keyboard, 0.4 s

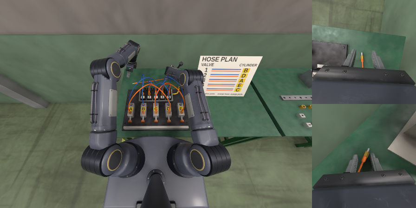R 230 700 712, 57 64 51, 66 0 -75, 35. L -217 595 619, -34 94 -1, -4 0 100, 44. Base. Head 0 60. Camera 715, 0 87 50, 100 0 0

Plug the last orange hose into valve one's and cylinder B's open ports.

R> x35
